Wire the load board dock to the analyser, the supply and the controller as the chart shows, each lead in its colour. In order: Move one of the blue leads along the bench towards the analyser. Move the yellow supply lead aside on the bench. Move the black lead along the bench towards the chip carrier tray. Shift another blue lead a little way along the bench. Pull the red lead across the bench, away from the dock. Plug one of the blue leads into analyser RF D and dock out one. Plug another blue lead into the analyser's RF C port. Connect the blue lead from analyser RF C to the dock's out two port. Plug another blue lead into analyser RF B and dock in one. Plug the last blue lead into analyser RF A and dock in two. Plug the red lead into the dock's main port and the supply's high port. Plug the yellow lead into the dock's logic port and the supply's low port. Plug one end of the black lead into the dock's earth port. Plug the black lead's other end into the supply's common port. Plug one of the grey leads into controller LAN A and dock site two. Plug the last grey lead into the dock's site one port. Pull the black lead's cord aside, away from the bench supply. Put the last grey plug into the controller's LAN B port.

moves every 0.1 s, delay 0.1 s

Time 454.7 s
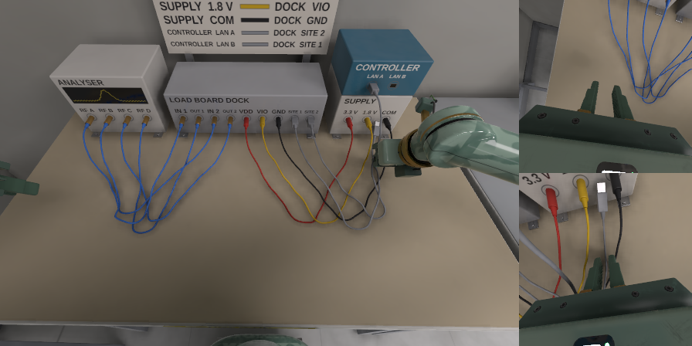C553 R572609341500587550600500500013e626557266 L399585308500591541600500500026e361542224 E500554

R497489496
R495494498
R493499500
R494504502
R496509504
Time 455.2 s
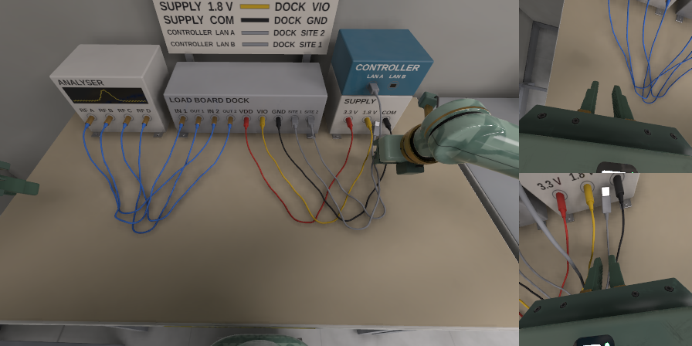C553 R570605340500587550600501500013e626556267 L399585308500591541600501500026e361542224 E500554

R499511505
R501509504
R503506502
R506502501
R509500500
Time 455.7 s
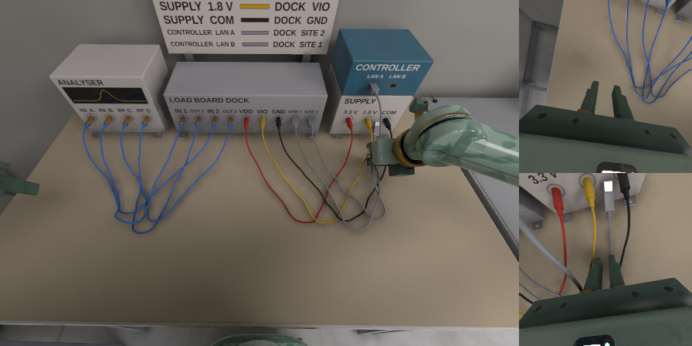C553 R570610342500587550600501500013e625559268 L399585308500591541600500500026e361542224 E500554

R507499500
hold
hold
hold
R500500500
R500501502500500499500
